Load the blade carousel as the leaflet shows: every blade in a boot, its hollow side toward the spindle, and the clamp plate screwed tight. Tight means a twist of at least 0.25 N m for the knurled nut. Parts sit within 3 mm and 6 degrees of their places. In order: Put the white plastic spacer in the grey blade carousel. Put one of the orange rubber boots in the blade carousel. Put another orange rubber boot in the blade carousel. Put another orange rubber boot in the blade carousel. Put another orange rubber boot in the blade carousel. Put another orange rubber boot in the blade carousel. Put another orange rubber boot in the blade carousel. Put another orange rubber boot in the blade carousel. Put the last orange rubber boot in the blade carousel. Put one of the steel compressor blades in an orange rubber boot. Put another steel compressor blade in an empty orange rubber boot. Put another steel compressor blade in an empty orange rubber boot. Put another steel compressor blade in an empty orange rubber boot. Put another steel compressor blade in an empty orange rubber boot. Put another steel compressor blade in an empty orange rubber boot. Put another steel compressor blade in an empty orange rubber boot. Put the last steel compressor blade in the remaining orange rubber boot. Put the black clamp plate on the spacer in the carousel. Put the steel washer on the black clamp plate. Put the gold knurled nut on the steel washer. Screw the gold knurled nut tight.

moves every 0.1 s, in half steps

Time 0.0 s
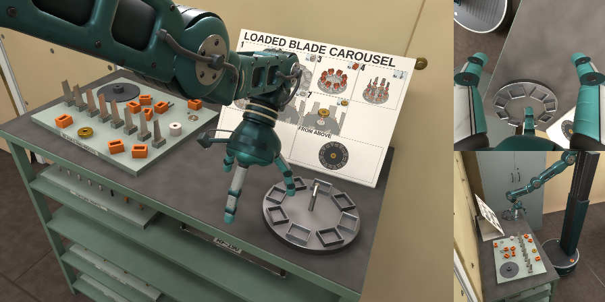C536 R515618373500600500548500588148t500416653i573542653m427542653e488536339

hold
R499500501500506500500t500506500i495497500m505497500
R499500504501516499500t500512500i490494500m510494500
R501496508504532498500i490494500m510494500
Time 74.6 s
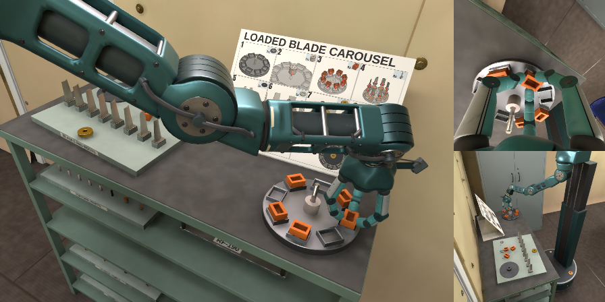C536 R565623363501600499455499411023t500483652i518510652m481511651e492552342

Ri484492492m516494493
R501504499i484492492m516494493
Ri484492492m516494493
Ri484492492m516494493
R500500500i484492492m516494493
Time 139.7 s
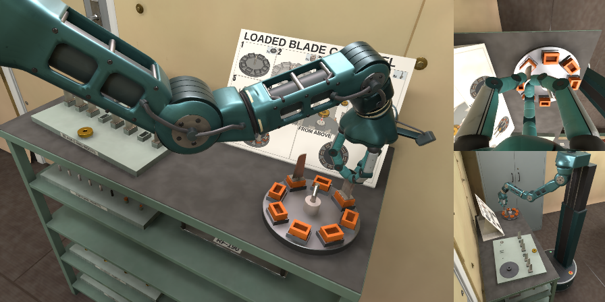C536 R565608375500600499414499449004t500485653i507504650m492505649e488564352

R501502499t500499499i502501500m498501500
R501496499t500496499i505503500m496503500
R499486499t500491499i512507501m489506502
R497476500i511506502m488507503
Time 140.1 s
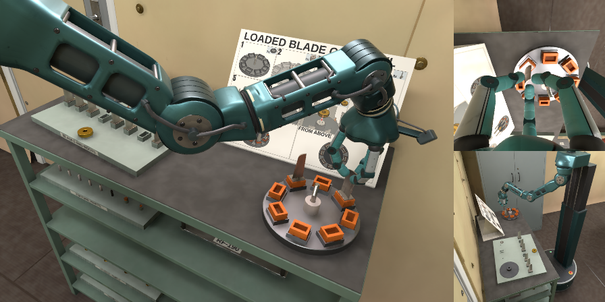C536 R565607375499600499414499449019t500479652i514508650m486508650e488564352

R489470506500498500500t500495501m491505503
R477468517500492500500i504502502m497502502
R461470527501488501500
R447472533501484501500
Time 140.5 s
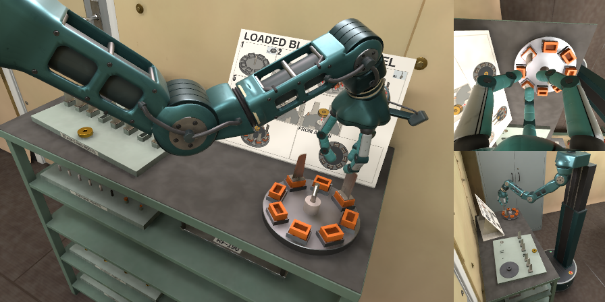C536 R559600379500600500417500444030t500476653i520511652m480512652e486565353

R433476542500480500500
R422480549500476500500
R412482551499472501500
R407482554500470503500
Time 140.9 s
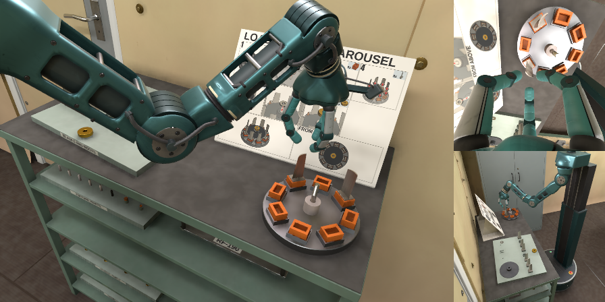C536 R542596389500600499429500429030t500476653i520512652m480511652e478572357

R400484556501468501500
R390486555501464501500
R385486558500460503500
R382486561499460501500
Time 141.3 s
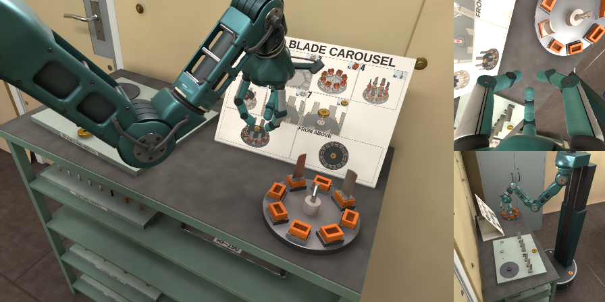C536 R521593400500600500448500415030t500476653i520512652m480511652e468578361

R385488564499458501500
R389492568500456503500
R392496568500454503500
R392498565500454503500
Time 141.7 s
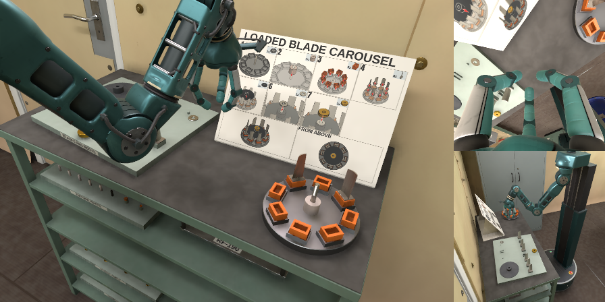C536 R497591414501600500478500403030t500476653i520512652m480511652e459581367

R389498562500452503500
R385496561501452501500
R382494564501452501500
R379494567500452503500
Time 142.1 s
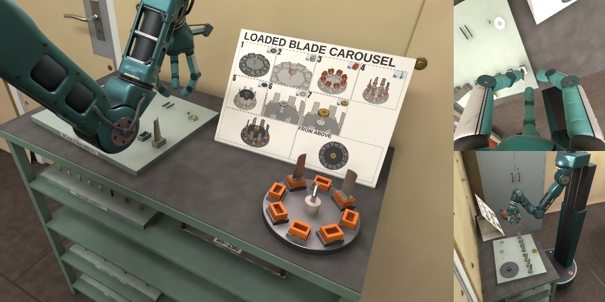C536 R469590429501600500518500402030t500476653i520512652m480511652e449582374

R382498564500452503500
R383506560501454501500
R388510561501454501500
R389510565500454500500
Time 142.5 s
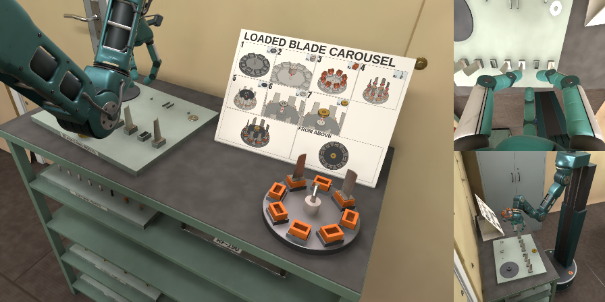C536 R444591442500600500551500414030t500476653i520512652m480511652e439581382

R388512566501456501500
R386516562500458503500
R386514559500460503500
R386510557501462501500
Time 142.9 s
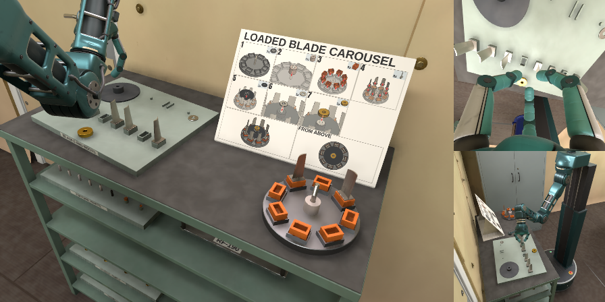C536 R419594455500600499575499434030t500476653i520512652m480511652e429576390

R393508555501466501500
R404510554501468501500
R414516549501470501500
R422520543501472501500
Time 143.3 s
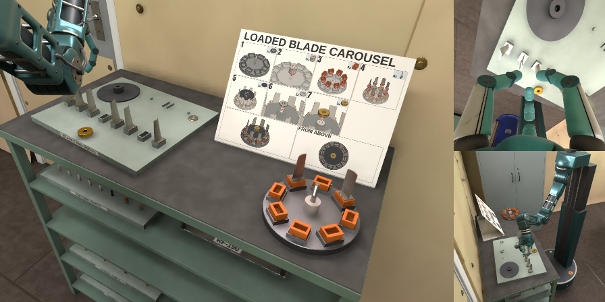C536 R401596465500600499587499451030t500476653i520512652m480511652e419569398

R436522537503476503500
R448524534503480503500
R461524527501484501500
R471522520501488501500
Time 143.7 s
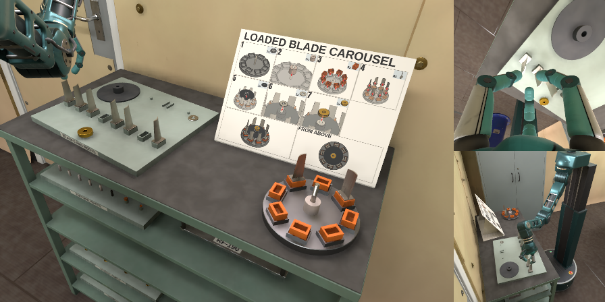C536 R388602472500600499594500467030t500476653i520512652m480511652e414563403

R482516511
R495506503503498500500
hold
hold
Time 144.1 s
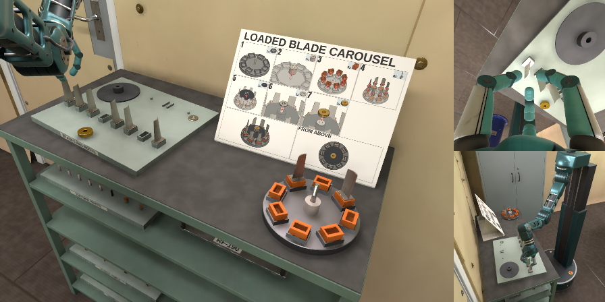C536 R386604473500600500595500469030t500476653i520512652m480511652e413562404

R501500501
hold
R501502501
R500510500
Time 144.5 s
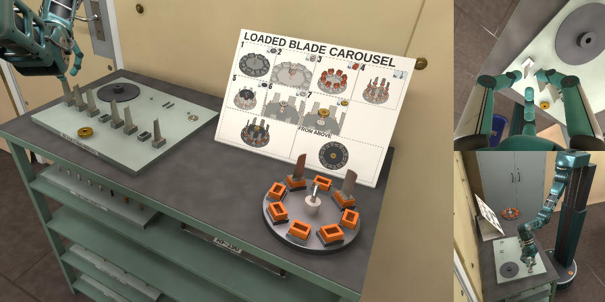C536 R386604473500600500595500469030t500476653i520512652m480511652e413562404

R499520499
R500526500
R500526500497500500500
R500522500
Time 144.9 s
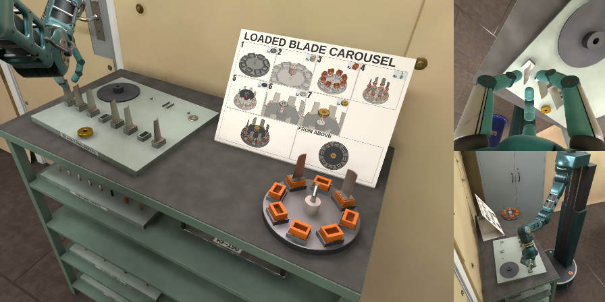C536 R386609473500600499595500468030t500476653i520512652m480511652e413563404

R500514500500500500500
R500508500
hold
hold
Rt500503500i499499500m501499500
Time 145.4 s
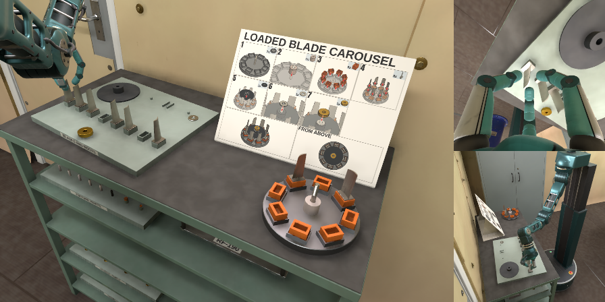C536 R386611473500600500595500468030t500476653i520512652m480511652e413563403

Rt500506500i496498500m504498500
hold
Rt500506500i496498500m504497500
Rt500506500i496498500m504497500
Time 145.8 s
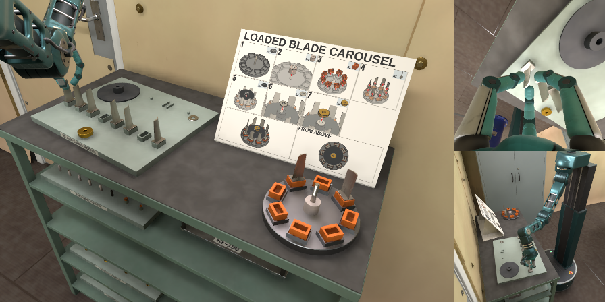C536 R386611473500600500595500468019t500483653i516509652m484509653e413563403

Rt500506500i496498500m504497500
Rt500506500i496498500m505497500
Rt500506500i496497500m505497500
Rt500506500i496497500m505497500
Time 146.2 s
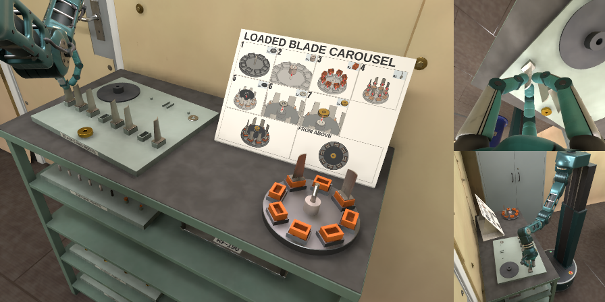C536 R386611473500600500595500468008t500489653i512507653m488507653e413563403

Rt500501499i496497500m501500499
Rt500505497i496498498m505497497
Rt500515492i485491490m517490489
Rt500524486i475486480m527484480
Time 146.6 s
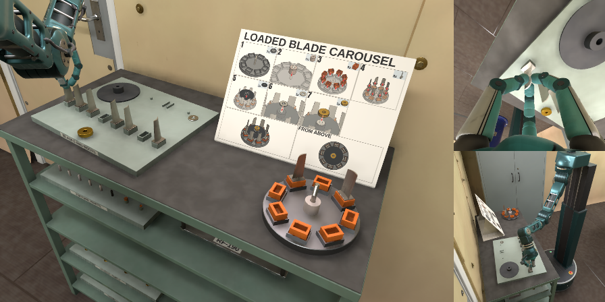C536 R386611473500600499595500468005t500491653i510506652m490506652e413563403

Rt500527483i471483476m531482475
Ri472484477m529483476
R501498499t500525484i475485480m527484479
R501496499t500520489i482489487m520488486
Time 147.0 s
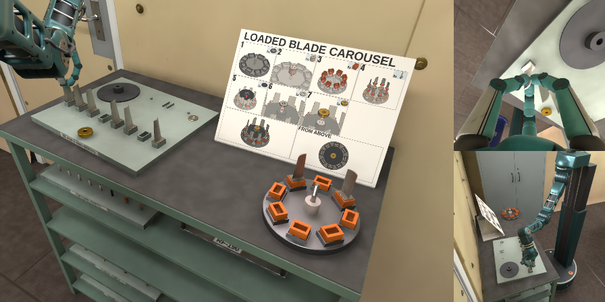C536 R386611473500600500595500469002t500491653i508505651m491505652e413563403

R501490499m520488486
R500486500t500520488i482489487m520488486
R500478500i482489487m520487486
R501468499
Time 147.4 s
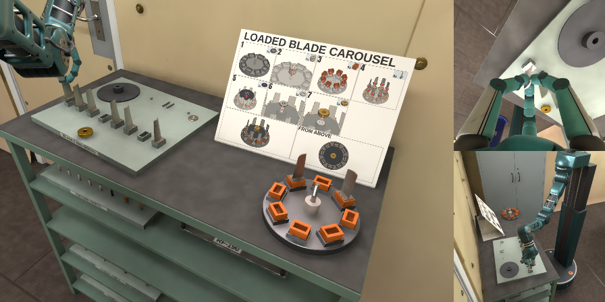C536 R386607473500600500595500468003t500490653i508505651m491505652e413563403

R501454496500504500500t500523486i479487485m523485483
R501440496501508501500t500525484i477485482m525484480
R507430493501514501500t500528482i474484479m527482477
R515424489501520501500t500527482i474484479m527483477
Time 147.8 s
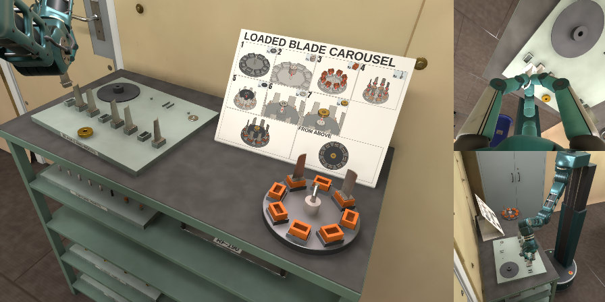C536 R387594472499600501592501461002t500490653i508505651m492505652e413562404

R530428481501526501500i475484479m527482478
R544438472501530501500i475484479m526482478
R560452465501534501500i475484479m526482478
R574462461501536501500i475483479m526482478
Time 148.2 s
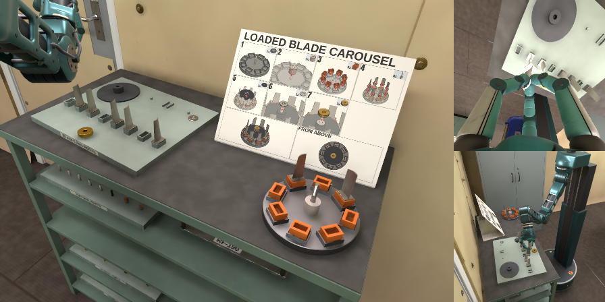C536 R398582466498600503580504441002t500490653i508505651m492505652e417565402

R589476456500538500500i475483479m526482478
R602490448500542500500i475483479m526482478
R610500442500546500500i475483479m526482478
R612504439500546500500i476483479m525482478
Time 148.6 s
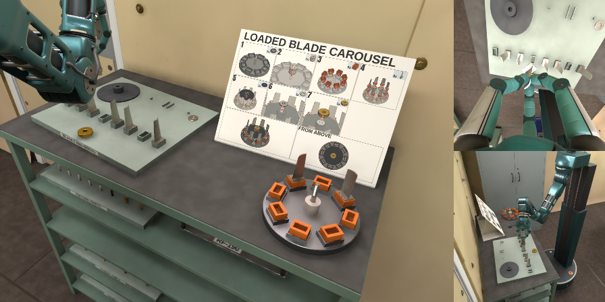C536 R420579454498600505557505418002t500490653i508505651m492505652e426572396

R614508435500548500500i476483479m525482478
R612512434500548500500i476483479m525482478
R612514434500548500500t500528481i476483479m525482478
R611516432500548500500i476483479m525481478
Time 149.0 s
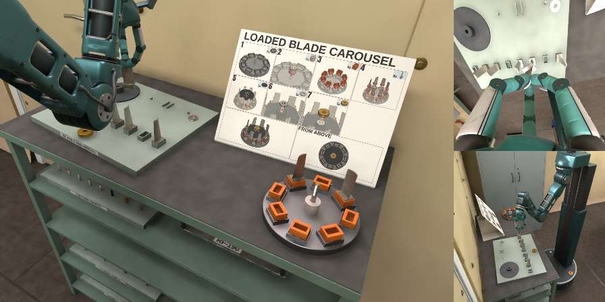C536 R444582440499600507525507403002t500490653i508505651m492505651e437579385

R608520430500548500500i476482479m525481478
R605524430499548501500i476482479m524481478
R602524427499546501500i476482479m524481478
R602522424497546500500i477482480m524481479
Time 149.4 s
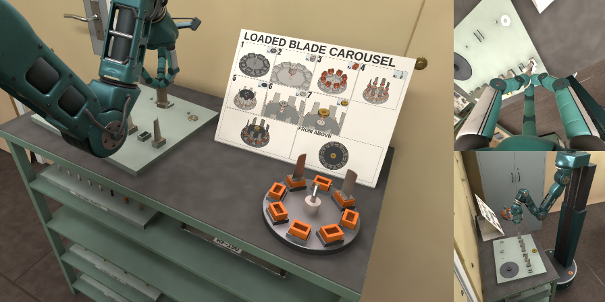C536 R466586425500600507490507401002t500490653i508505651m492505651e444584373

R603518423497544500500i477482480m524481479
R603518420497542500500i477482480m524481479
R601522413497542500500i477482480m524481479
R596528409497540500500i477482480m524481479
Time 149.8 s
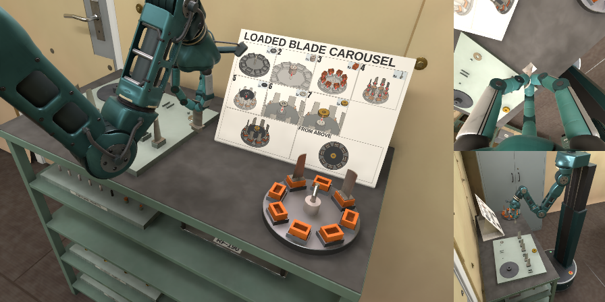C536 R488591407501600506459505409002t500490653i508505651m492504651e450586363

R591528409497538500500i477482480m523481479
R588526410497536500500i477482480m523481479
R587522411499534499500i477482480m523481479
R582522413499532499500i478482480m523481479
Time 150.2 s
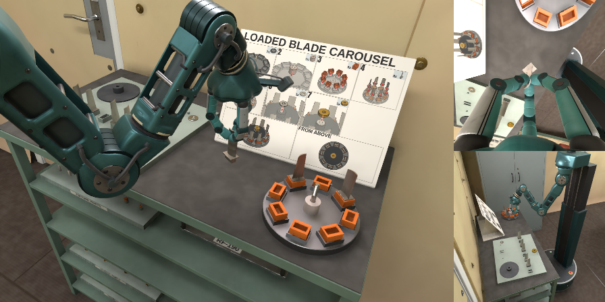C536 R507596387501600505436504423002t500490653i508505651m492504651e454588353

R577520416499528499500i478482480m523481480
R573520420499524499500t500529480i478482480m523481480
R565518429499522499500i478482481m523481480
R557516438499520499500i478482481m522481480
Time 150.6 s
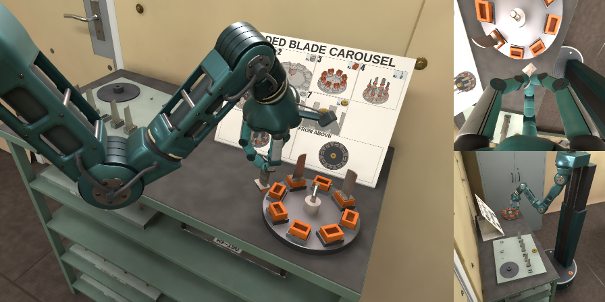C536 R522600371501600504423504436002t500490653i508505651m492504651e459587346

R547512450499514499500i478481481m522481480
R534508461499510499500i479481481m522481480
R520504478499506499500i479481481m522480481
Ri479481481m522480481
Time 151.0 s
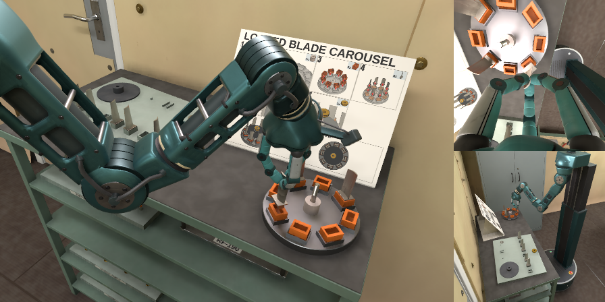C536 R529602364502600503419503441002t500490653i508505651m492504651e462586343

R500500500i479481481m522480481
Ri479481482m521480481
Ri479481482m521480481
R500504503501500499500i479481482m521480481
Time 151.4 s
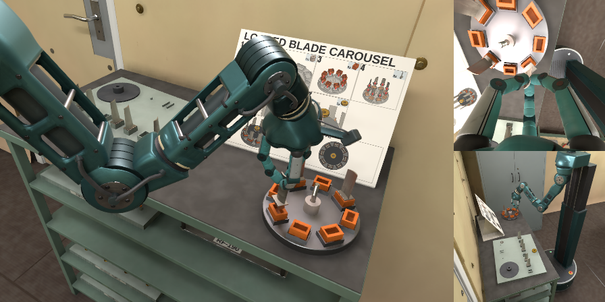C536 R529602364502600503419504441002t500490653i508505651m492504651e462586343

R499508504500502497500i479481481m521480481
R499512507i480481481m521480481
R499512507500502497500t500529479i480481481m521480481
R499512504i480481482m521480481
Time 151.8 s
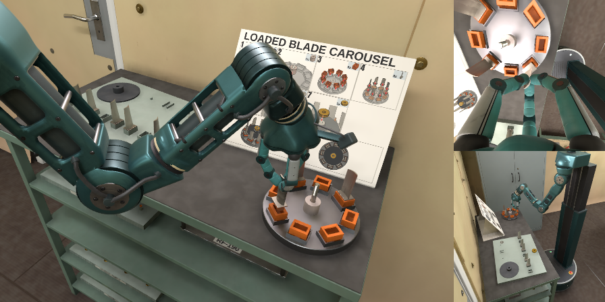C536 R529605365504600503418505442002t500490653i508505651m492504651e460587344

R500512503499500499500i480481482m520480481
R499512501i480481482m520480481
R499512501i480481482m520480481
R499516501i481481482m520480482
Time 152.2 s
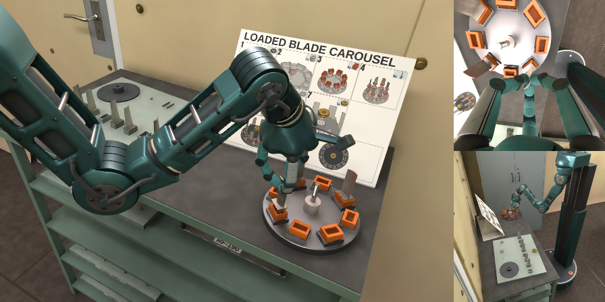C536 R529606365505600502418506442002t500490653i508505651m493504651e458587344

R499520501i481481483m519480483
R499526501i481481483m519480483
R503502503499500501500t500527483i473485478m527484477
hold
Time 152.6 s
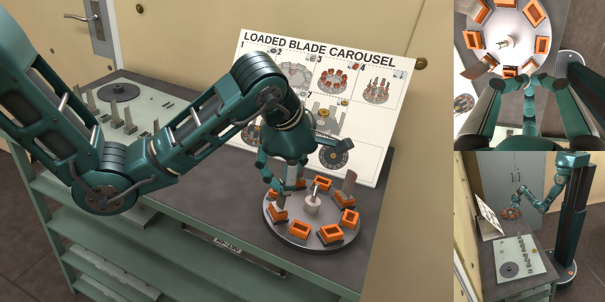C536 R529607366505600502418505442002t500490653i508504651m493504651e458588344

R501490501501500499500
hold
hold
R500498500
